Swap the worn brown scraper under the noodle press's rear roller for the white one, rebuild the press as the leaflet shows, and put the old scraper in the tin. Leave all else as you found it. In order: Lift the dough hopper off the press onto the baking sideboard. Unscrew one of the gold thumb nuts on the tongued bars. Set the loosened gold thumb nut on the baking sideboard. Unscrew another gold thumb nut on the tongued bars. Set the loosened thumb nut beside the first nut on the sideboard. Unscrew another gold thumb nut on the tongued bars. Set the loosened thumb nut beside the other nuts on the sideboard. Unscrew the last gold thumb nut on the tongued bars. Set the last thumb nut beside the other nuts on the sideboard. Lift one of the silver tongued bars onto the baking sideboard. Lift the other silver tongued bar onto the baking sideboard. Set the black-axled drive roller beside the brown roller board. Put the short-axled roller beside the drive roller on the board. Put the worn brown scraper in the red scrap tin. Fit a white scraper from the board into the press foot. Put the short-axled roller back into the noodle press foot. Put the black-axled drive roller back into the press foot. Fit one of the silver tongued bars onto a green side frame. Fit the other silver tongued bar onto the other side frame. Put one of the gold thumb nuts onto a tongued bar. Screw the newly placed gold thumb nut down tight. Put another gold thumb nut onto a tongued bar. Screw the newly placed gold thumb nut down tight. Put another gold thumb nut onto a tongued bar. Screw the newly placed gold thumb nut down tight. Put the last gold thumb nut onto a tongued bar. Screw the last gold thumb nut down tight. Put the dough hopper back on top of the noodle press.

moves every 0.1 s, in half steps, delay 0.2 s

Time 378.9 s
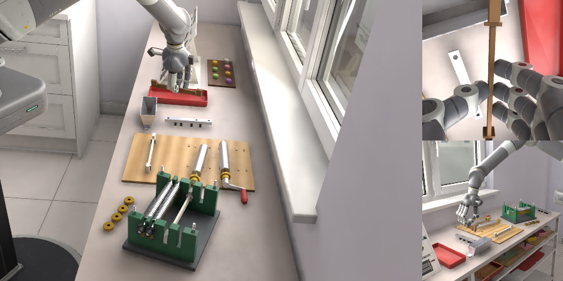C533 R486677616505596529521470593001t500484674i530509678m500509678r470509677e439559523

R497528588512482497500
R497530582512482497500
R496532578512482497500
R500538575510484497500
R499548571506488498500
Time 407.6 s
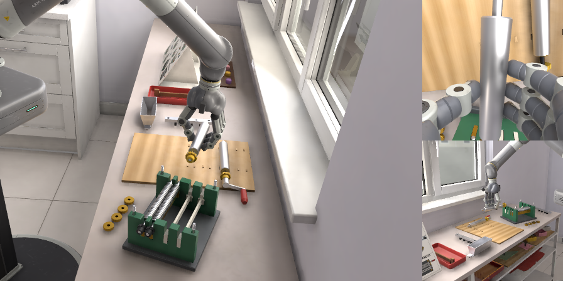C533 R509673519491600503597510478026t500475675i530524678m500524678r470524678e439545496

R493490436503504510500
R495492435503504510500
R497492435503504510500
R497492435503504510500
R494492433501502510500
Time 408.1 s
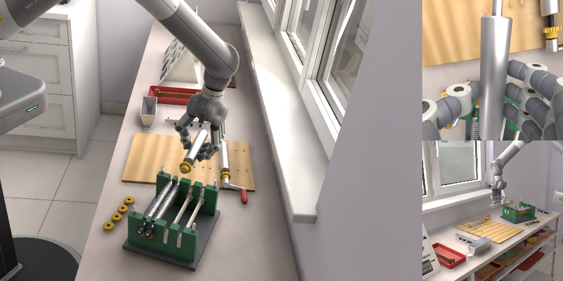C533 R507671501482598506595519475026t500475675i530524678m500524678r470524678e440545486

R494494431501502510500
R494496431503504510500
R494498431503504510500
R492496432503504510500
R487496431503502512500
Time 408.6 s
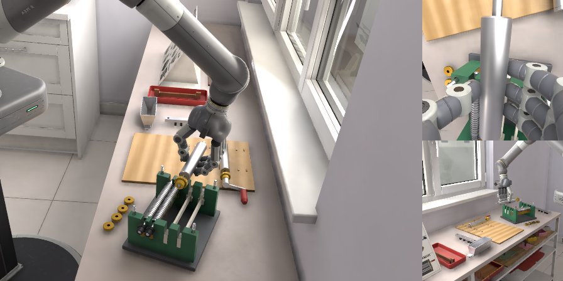C533 R506670484474596509592527473026t500475675i530524678m500524678r470524678e443548477

R484500428503500512500
R482504426503500512500
R481506431503500512500
R485510446503500510500
R491516467502500508500
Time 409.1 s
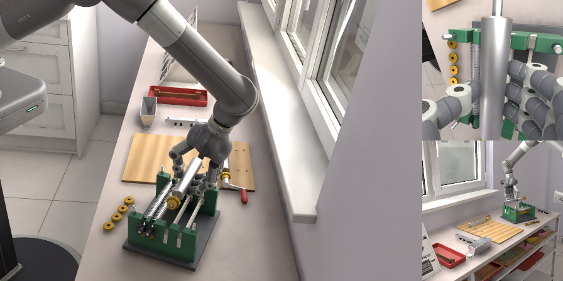C533 R502671464464593512589537473026t500475675i530524678m500524678r470524678e445553467

R494526485502500506500
R496532495
R499520498
hold
hold
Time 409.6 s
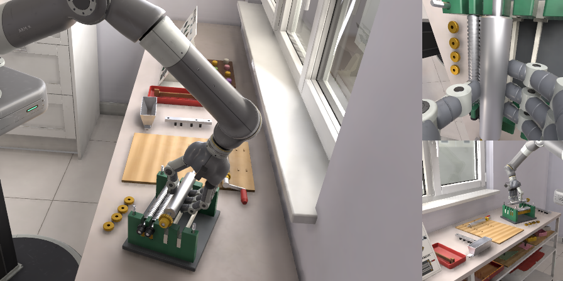C533 R500678458459590513586543474026t500475675i530524678m500524678r470524678e448559464

hold
hold
R501500502
R503504503
R504506505
R503506503
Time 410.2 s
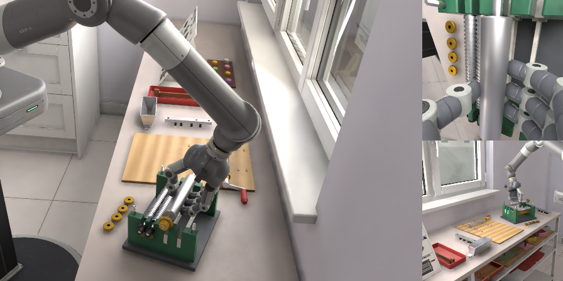C533 R500678458460591513587542474026t500475675i530524678m500524678r470524678e448560464

R500506500
R499506498
R499506498
R500506500t500519493m500488495r500489496
R498506501
